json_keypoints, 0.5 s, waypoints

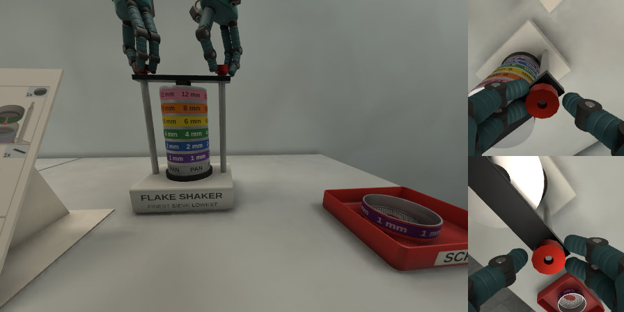R 562 -103 302, 0 0 -100, 65 -76 0, 33, tips 0 -25 146, 12 24 147, -12 25 147. L 602 62 301, 0 -3 -100, 83 55 -1, 30, tips 0 24 145, 12 -23 146, -12 -24 147. Base. Head -16 14. Camera 191 -26 198, 93 -27 -25, -28 -96 0
{"right": {"points": [562.0, -102.4, 421.7, 545.3, -82.4, 301.6, 579.7, -122.6, 301.8], "thumb": [0.0, -25.3, 145.5], "index": [11.5, 24.4, 146.8], "middle": [-11.5, 25.0, 147.0]}, "left": {"points": [601.7, 64.6, 420.9, 623.2, 75.4, 300.7, 581.4, 47.6, 301.2], "thumb": [0.0, 23.7, 145.1], "index": [11.5, -23.3, 146.2], "middle": [-11.5, -23.8, 146.8]}, "base": [0.0, 0.0, 0.000], "head": [-0.279, 0.251]}

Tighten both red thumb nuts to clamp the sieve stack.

{"right": {"points": [562.6, -105.6, 421.7, 536.3, -109.8, 301.7, 589.2, -100.1, 301.8], "index": [11.5, 24.4, 146.7], "middle": [-11.5, 25.1, 146.9]}, "left": {"points": [599.7, 65.4, 420.8, 599.1, 88.5, 300.2, 602.1, 36.7, 301.4], "thumb": [0.0, 24.5, 145.1], "index": [11.5, -23.9, 146.2], "middle": [-11.5, -23.5, 146.7]}, "base": [0.3, -0.2, 0.000], "head": [-0.277, 0.251]}
